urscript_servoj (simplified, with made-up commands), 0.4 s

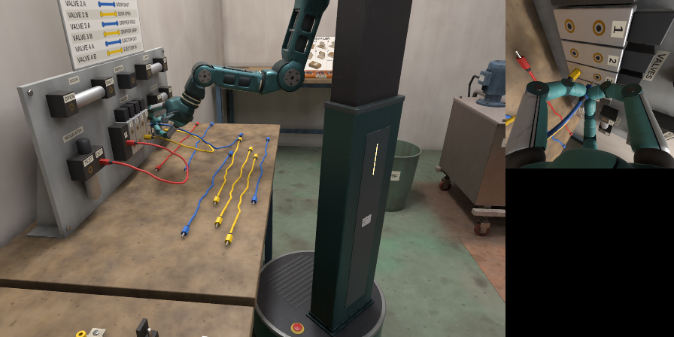R joints -66 10 92 -2 -71 53, 364 439 959, 78 44 -45, 56 -18 81, 8, tips 0 -15 138, 5 3 137, -14 8 137. Torso joints 796. Base. Camera -690 864 1290, 71 -56 -42, -62 -78 -2
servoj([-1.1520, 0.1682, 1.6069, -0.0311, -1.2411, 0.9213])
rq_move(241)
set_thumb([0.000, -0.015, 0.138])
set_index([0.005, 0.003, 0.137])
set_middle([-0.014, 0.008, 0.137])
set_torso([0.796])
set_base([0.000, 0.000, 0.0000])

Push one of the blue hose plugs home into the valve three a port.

servoj([-1.1479, 0.1792, 1.5936, -0.0296, -1.2381, 0.9173])
rq_move(255)
set_thumb([0.000, -0.006, 0.132])
set_index([0.001, 0.002, 0.135])
set_middle([-0.004, -0.001, 0.128])
set_base([0.000, 0.000, -0.0002])
